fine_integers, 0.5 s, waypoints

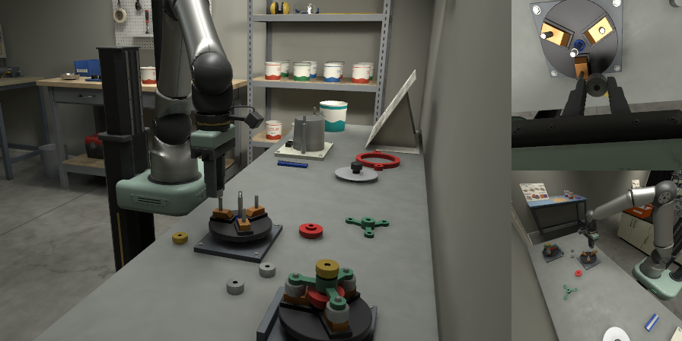R 352 -384 971, 1 -1 -100, 1 -100 1, 28. Base. Camera 697 -1136 1271, -31 90 -30, 94 33 0
35227,-38391,97129,31319,99,143,2802,0,0,0

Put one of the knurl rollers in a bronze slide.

35174,-35835,96423,31382,-49,93,0,-2,-16,0
